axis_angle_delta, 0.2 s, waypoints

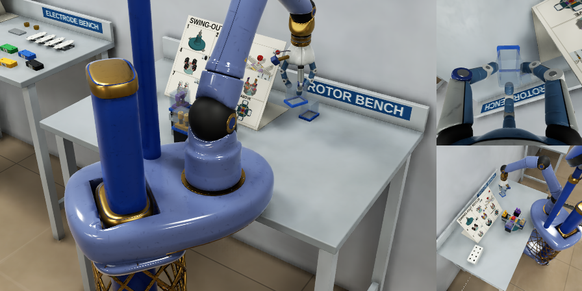R 453 320 170, 6 6 -100, 36 93 8, 42, tips 0 -30 146, 25 15 146, -24 14 146. Base. Camera -309 -1078 943, 28 80 -53, 94 -34 -1

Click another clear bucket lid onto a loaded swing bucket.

position: -9.3 -1.2 3.1; rotation: -0.14 0.07 0.99 4.6; gripper: 2.7; thumb: 0.0 1.5 -0.6; index: -2.0 -1.2 -1.0; middle: 2.0 -1.1 -1.0
base: -0.1 0.0 0.0
